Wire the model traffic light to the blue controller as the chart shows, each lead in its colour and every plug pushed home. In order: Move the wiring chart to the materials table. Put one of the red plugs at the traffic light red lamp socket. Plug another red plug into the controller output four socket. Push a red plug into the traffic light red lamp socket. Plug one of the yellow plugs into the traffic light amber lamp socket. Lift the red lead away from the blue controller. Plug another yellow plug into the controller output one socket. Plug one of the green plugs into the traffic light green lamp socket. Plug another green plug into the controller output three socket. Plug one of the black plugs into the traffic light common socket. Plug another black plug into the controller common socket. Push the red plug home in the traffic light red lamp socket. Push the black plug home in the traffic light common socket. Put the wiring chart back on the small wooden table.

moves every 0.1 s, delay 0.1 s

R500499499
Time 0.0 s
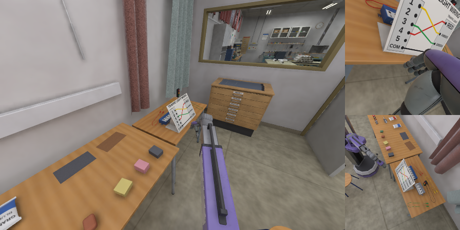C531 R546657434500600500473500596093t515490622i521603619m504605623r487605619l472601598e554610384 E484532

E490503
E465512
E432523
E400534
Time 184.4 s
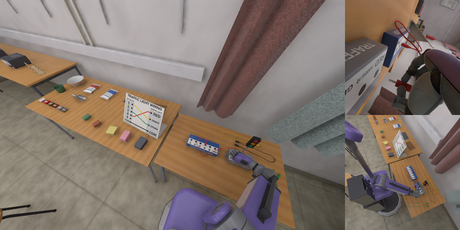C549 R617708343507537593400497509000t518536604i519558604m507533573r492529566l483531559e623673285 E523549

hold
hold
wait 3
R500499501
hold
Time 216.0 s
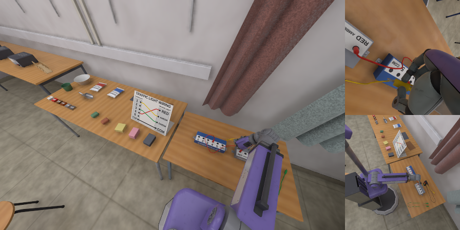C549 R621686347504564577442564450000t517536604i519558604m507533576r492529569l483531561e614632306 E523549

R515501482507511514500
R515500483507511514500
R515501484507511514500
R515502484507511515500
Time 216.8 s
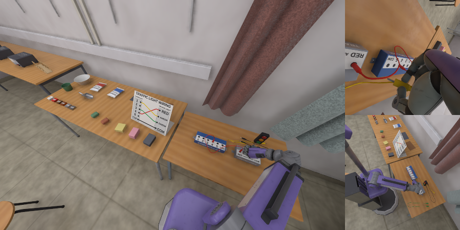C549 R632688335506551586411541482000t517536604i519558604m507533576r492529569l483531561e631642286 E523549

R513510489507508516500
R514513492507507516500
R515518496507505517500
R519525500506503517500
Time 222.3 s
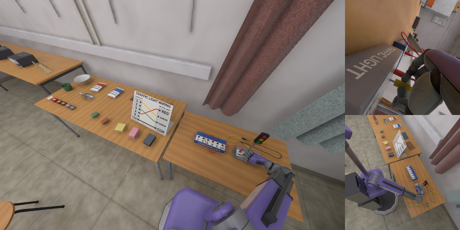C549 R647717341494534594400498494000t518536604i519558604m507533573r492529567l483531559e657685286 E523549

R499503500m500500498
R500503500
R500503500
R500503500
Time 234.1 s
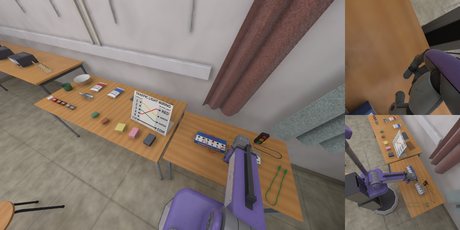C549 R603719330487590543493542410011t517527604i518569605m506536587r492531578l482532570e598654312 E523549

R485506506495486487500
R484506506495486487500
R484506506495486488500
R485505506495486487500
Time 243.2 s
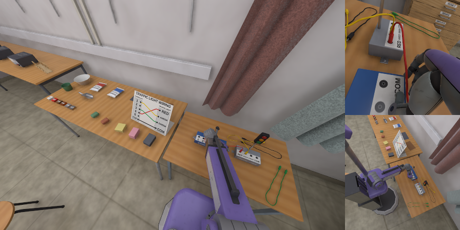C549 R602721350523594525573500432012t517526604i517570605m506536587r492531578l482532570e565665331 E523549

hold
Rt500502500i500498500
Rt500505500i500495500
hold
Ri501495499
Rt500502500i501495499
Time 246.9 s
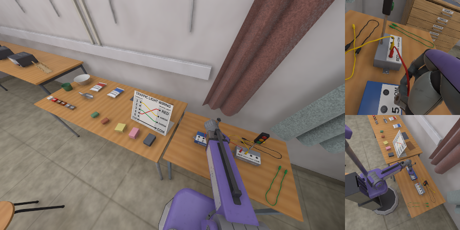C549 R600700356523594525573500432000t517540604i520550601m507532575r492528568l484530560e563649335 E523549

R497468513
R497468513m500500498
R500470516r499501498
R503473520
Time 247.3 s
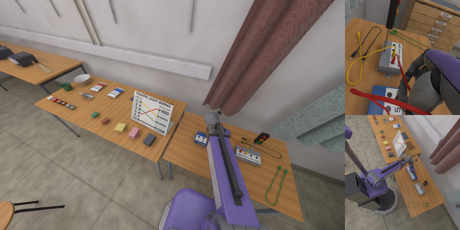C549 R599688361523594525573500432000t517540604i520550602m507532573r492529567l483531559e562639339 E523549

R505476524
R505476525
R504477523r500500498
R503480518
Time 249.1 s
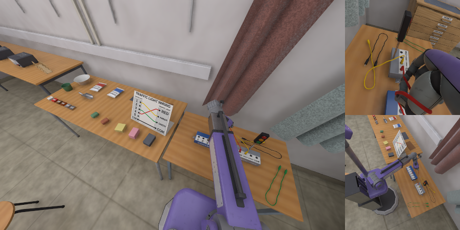C549 R602677373522594525573501431000t519545602i518558607m507534574r492529566l483531558e565629352 E523549

R505508496499499497500
R509514494
R512518496499499497500
R514519500
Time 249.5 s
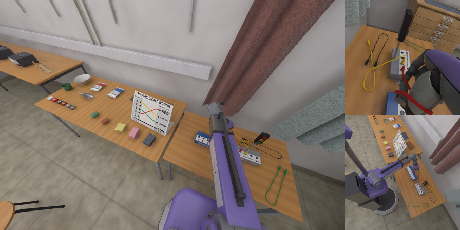C549 R604680372523594525573500432000t518543602i519554604m507533573r492529566l483531558e567632351 E523549

R514520505
R515520509
R514519512
R513519513
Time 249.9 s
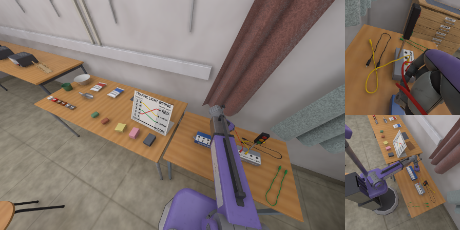C549 R610688374525594524574498432000t518542602i520553603m507532572r492529566l483531558e571639353 E523549

R512519513
R512520512
R509516511
R506511508
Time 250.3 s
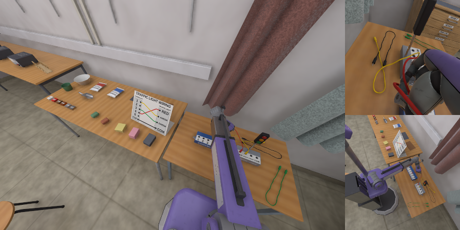C549 R615696379525594524574498432000t518542602i520553603m507532572r492529566l483531558e575646359 E523549

R503506504
hold
R501499499
hold
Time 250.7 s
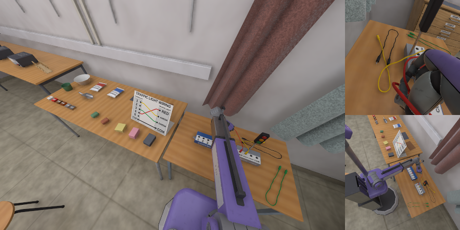C549 R616700382525594524574498432000t518542602i520553603m507532572r492529566l483531558e577649361 E523549

hold
hold
hold
R500498499
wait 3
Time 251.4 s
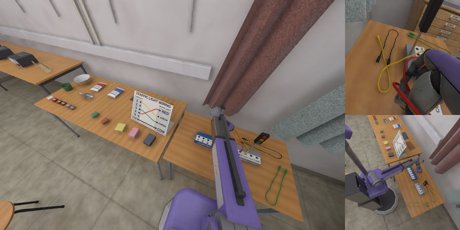C549 R616699382525594525574498432000t518542602i520553603m507532572r492529566l483531558e577649361 E523549

R501500500t500499503i500497500m500500502r500501500l501500502
R501502500t500486512i497511513m500500505r500500503l501500505
R502504500t497470518i495532519m500503510r499502510l500501510
R503505500t497465516i495538515m500502507l499501510
R503505500t500470509i499529505m500501505r499501506
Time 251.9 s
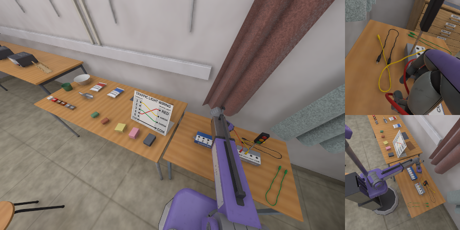C549 R617700382525594525574498432014t516523617i515572621m507533579r492530573l483531564e577650361 E523549

R503506500t501484503m499501503r500501503l500500504
R503506500500500501500t501494500m499502506l500501502
R503506501t499500500l500501502
R503506501
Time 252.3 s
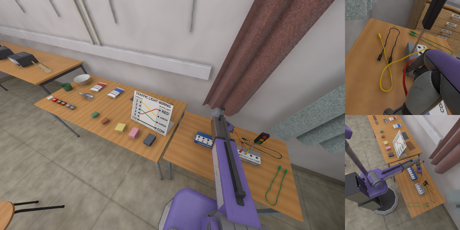C549 R618703383524594524574499432046t516502622i516592622m506535585r491531578l482532569e578652362 E523549

R502506500l500500501
R502505500501501501500
R502503500
hold
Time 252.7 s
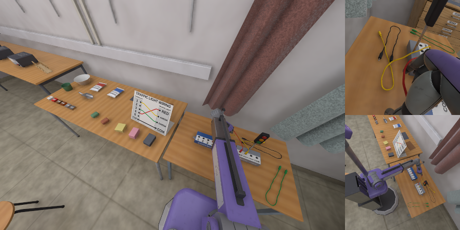C549 R618705383524594525573500432046t515503622i516592622m506536587r491532578l482532570e579654363 E523549

hold
R500499499
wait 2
Rt500496500i500504499
R500497498t500493500i500507498
R500494498t500493500
R501493498
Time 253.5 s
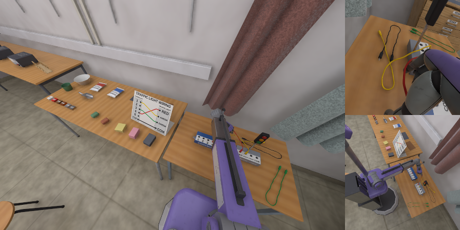C549 R618706383523594525573500432051t515500622i516595621m506536587r491532578l482532570e579654363 E523549

R501493499
R501493498
R501493498
R501493498
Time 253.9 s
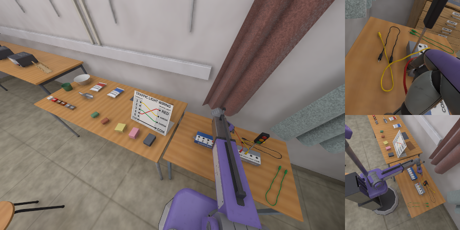C549 R618703383523594525573500432056t515496622i516599620m506536587r491532578l482532570e579652363 E523549

R501493499
R500492499
R500492499
R501493498
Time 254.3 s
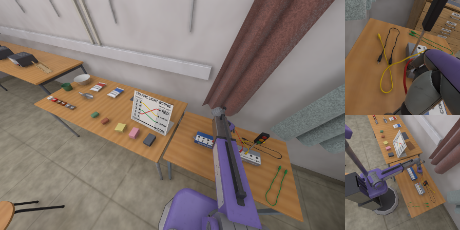C549 R618701383523594525573500432056t515496622i516599620m506536587r491532578l482532570e579650362 E523549

R501493498
R501493498
R500493499
R500493499
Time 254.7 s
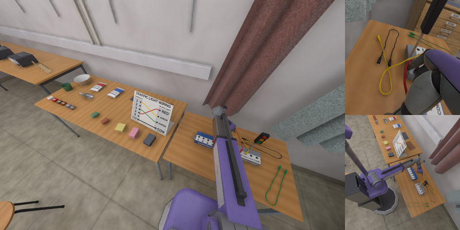C549 R619698382523594525573500432056t515496622i516599620m506536587r491532578l482532570e579647362 E523549

R501493498
R501493498
R501492498
R500492499
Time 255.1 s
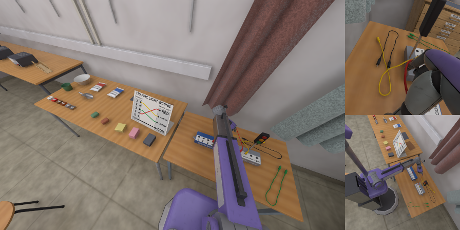C549 R619696382523594525573500432057t515496622i516599620m506536587r491532578l482532570e579645362 E523549

R500493499
R501494498
R501494498t500499500
hold
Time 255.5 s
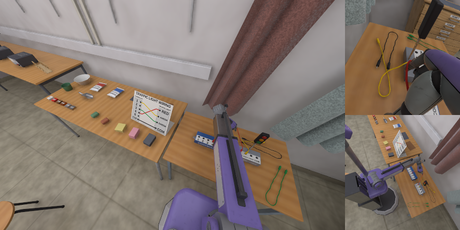C549 R619693382523594525573500432057t515496622i515599620m506536587r491532578l482532570e579643361 E523549

hold
hold
R501498499499499500500i500501500
R501498499497499501500
R501497500495498503500
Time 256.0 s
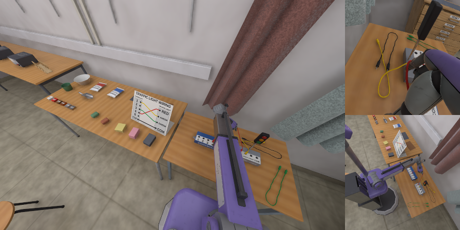C549 R619692382523594525573500432057t515495622i515599620m506536587r491532578l482532570e579643361 E523549

R501496500494498505500
R502494500493498507500
R502494499492498507500i501499500
R502494500491497507500
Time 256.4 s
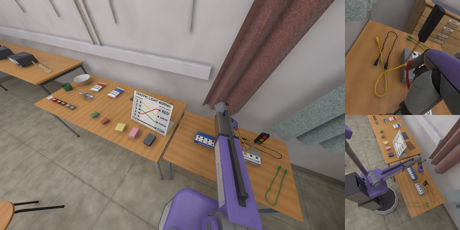C549 R619692382517597518575499434058t515495622i515600620m506536587r491532578l482532570e582640364 E523549

R502495500491497507500i501500500
R502494500491498507500t500511500i500491502m500500498r500499498l501500499
R502494499492498507500m501498496r500499496l501499497
R501494499492498507500t500508500i500493502l501499496
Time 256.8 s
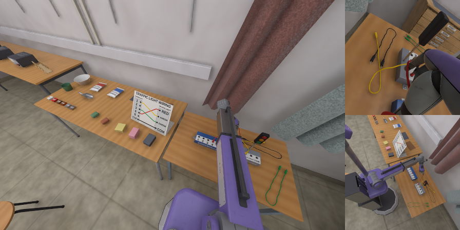C549 R619690381507600507577498436055t515497622i516598620m506536587r491531578l482532570e586638368 E523549

R501494499491497507500t500504500i500496501m500498496r500499496
R502494500492497507500
R502494500493498506500t500501500i500499500m500500499
R501493499495499504500l501501501
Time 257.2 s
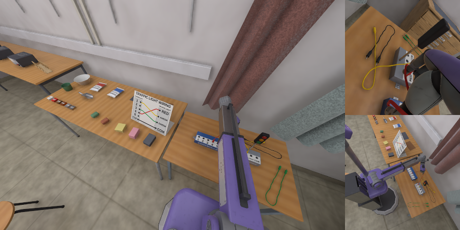C549 R619688381498600496579499439041t515506622i515590622m506534582r492530574l482531566e589635373 E523549

R501493498496499503500t500500499m500501501r500500501
R501492499m500501502l500501502
R501492499499499501500
R500492499499499501500r500500501l500500502
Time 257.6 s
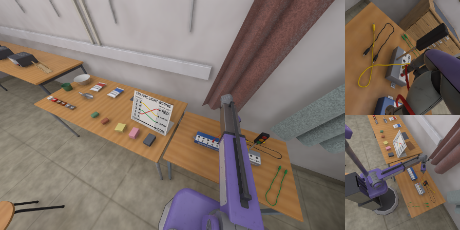C549 R619686381493599490580499440040t515507622i515590622m506535582r492530575l482532567e592633375 E523549

R500493499m500501502
R501493499499500500500
R500501499500500500500
R500503499
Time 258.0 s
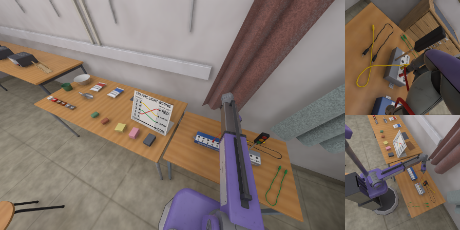C549 R619683381492599489580500441040t515507622i515590622m506535584r492530576l482532568e592631375 E523549

Rl500500501
hold
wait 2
R503500496499500500500t500498500i500501500r500501500
R506501493498499500500t499493500i500505499m500500501r500501501l501501501
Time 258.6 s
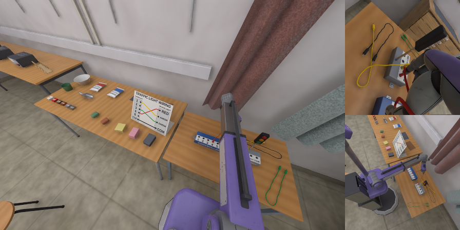C549 R619684381492599489580500441040t515507621i515589622m506536584r492530576l482531569e592632375 E523549

R510503488497499501500t499488501i500510498m500501502l500501502
R512505485497499502500t500487500i501511497m500501502r500500501
R514505483497499503500t500490500
R514505483497499502500t500495500
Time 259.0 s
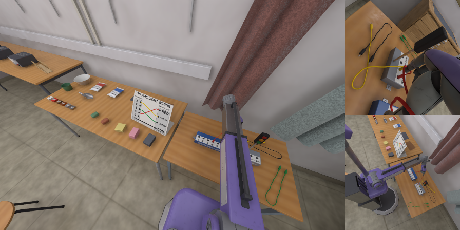C549 R622686377491599486581499442055t515497622i515597620m506536586r492531577l482532570e595634373 E523549

R514505483497499502500
R514505483497500502500
R512504486498500502500
R509503490498500501500
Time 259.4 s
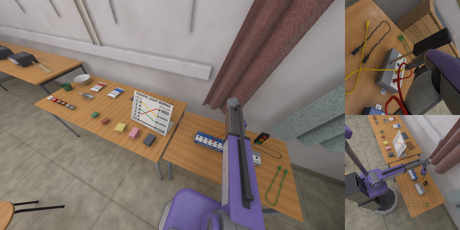C549 R627688371488598482582499442062t515492622i516601619m506536586r492531578l482532570e600636369 E523549

R505502494
hold
hold
Rt500501500
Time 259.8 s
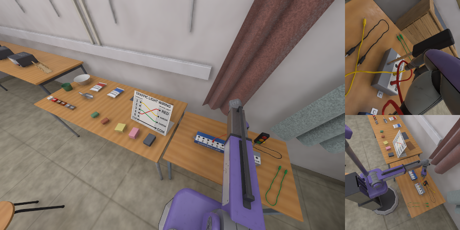C549 R630689368487597480582499442062t515492622i516601619m506536586r492531578l482532570e603637368 E523549

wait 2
Rt500497499
Rt499492498
hold
Rt499493498
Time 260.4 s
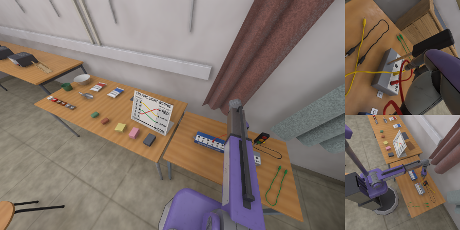C549 R630689368487597480582499442064t515490622i516601619m506536586r492531578l482532570e603637368 E523549

hold
hold
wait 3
R500498499
R501496499
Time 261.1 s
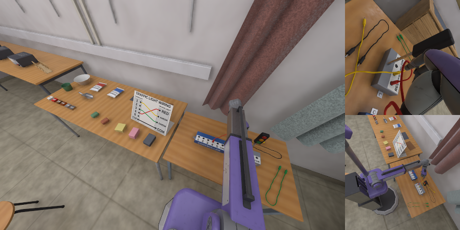C549 R630689368487597480582499442070t514483620i516601619m506536586r492531578l482532570e603637368 E523549

R501494499
R502493499
R502492499
R502492499
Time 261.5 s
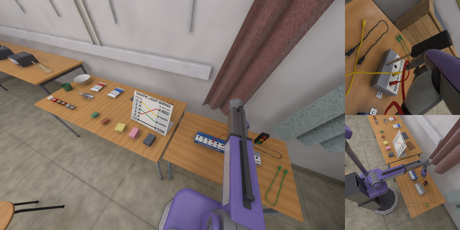C549 R630687368487597480582499443070t514483620i516601619m506536586r492531578l482532570e603636368 E523549

R501492499
R501493499
R501493499
R502492499
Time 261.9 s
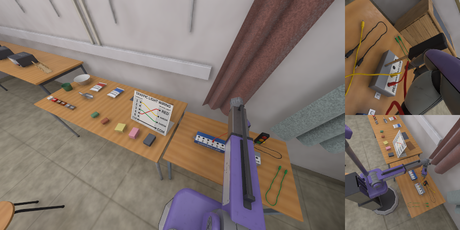C549 R630685368487597480582499442070t514483620i516601619m506536586r492531578l482532570e603633368 E523549

R502492499
R502493499
R501493499
R501493499
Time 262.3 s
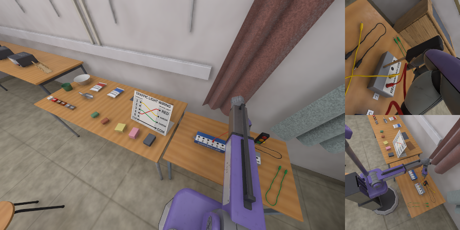C549 R631682368487597480582499442070t514483620i516601619m506536586r492531578l482532570e604631368 E523549

R501493499
R501493499
R501492499
R500501499
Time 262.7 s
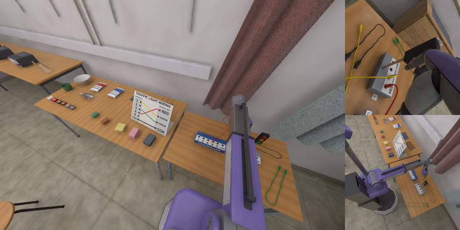C549 R631680368487597480582499442070t514483620i516601619m506536586r492531578l482532570e604629368 E523549

hold
hold
hold
hold
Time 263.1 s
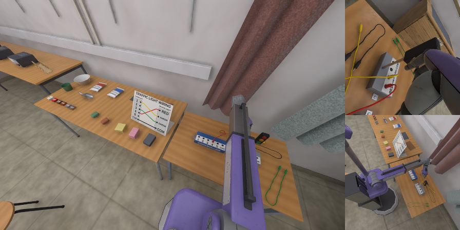C549 R631681368487597480582499442070t514483620i516601619m506536586r492531578l482532570e604630368 E523549

hold
hold
hold
hold
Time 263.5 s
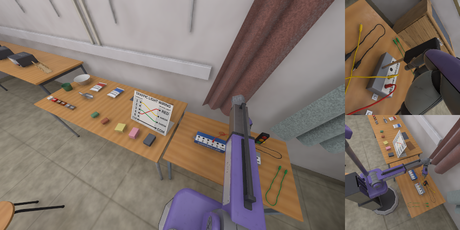C549 R631681368487597480582499442070t514483620i516601619m506536586r492531578l482532570e604630368 E523549

hold
R506498499501503498500t501508502i499499500
R513498500502506496500t501513502i499496501
R523498501503511493500t501515502i499493502
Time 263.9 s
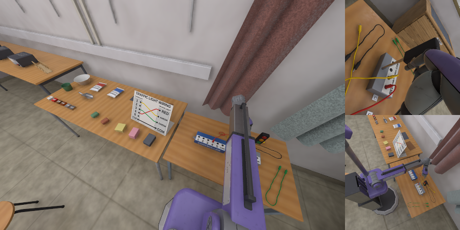C549 R633680369488597481580498441067t514487621i515600619m506536586r492531578l482532570e604630368 E523549

R529497502504514492500t501513501i500493502
R532497501505515490500t500510499i500493501
R532497501505516490500t500511492i500491494
R531497501505516490500t500511488i500490489
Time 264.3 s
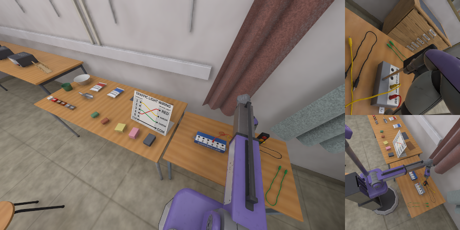C549 R644680370497599487568493427046t515503621i515592622m506536586r492531578l482532570e613630370 E523549

R532496501505516490500t500509487i501489484
R531497501505515489500t501509490i502490488
R531497500505515489500t502509494i502490494
R531498498505516490500t502510496i502490498
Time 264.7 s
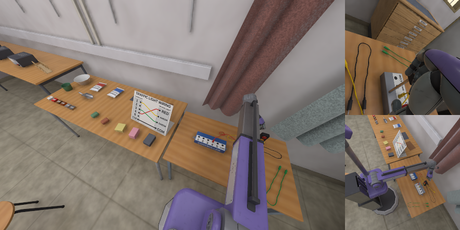C549 R656679371508599493550490414026t516516607i516578606m506536586r492531578l482532570e623630373 E523549

R532498496505516490500t501510497i500494499
R532499493505516490500t500504498i500494499
R530499491506515489500t500503499i500496500
R530500489506515489500t500502500
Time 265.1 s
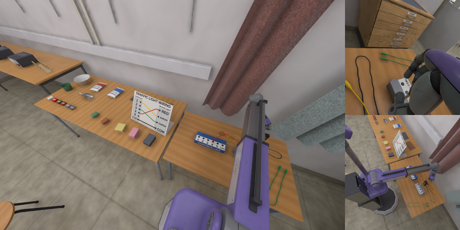C549 R669679370520598497529491405013t517525604i517570605m506536586r492531578l482532570e633631375 E523549

R530500489506515490500t500503500i500498500
R530500488505515490500t500499500
R529500488505515490500t501502499i501495498m500499499r500500499l501500499
R524500490504513491500t501500500i500499500m500500501r499500500l501500501
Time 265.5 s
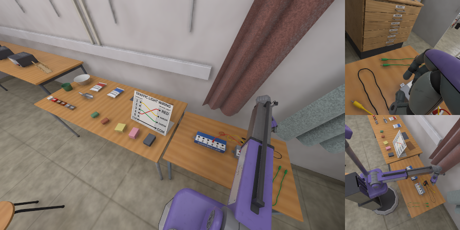C549 R681679366533594499508496400010t517527604i518567605m506536586r492531578l482532570e644632373 E523549

R519500492504509494500t500501500i500499500m500500501
R510500495502505496500t500501501i500502501
hold
Rt500501500i500501500
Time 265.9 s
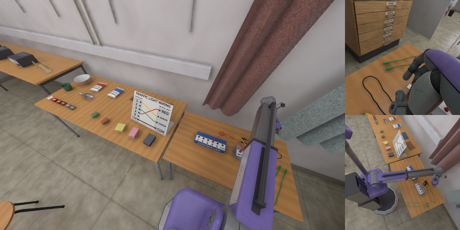C549 R688679363540592498496500400008t518528604i518566605m507536587r491531578l482532571e651633371 E523549

hold
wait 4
R500499498 B501500500
R499499497 B502500500
R499499495 B503500500
